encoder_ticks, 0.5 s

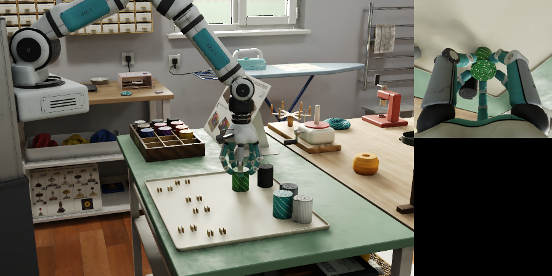R joints 35 54 88 0 38 -83, 541 -340 872, 0 0 -100, 67 75 0, 49, tips 0 -32 147, 30 -10 147, 19 26 147, -19 26 147, -31 -10 147. Torso joints 780. Base. Camera -382 -1441 1396, 56 78 -28, 81 -59 -1
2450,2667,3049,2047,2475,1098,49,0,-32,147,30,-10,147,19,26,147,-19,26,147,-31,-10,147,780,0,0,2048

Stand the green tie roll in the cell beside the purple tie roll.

2450,2642,3059,2047,2489,1099,33,0,-21,142,13,-4,139,9,13,140,-9,13,140,-15,-5,140,780,0,0,2048
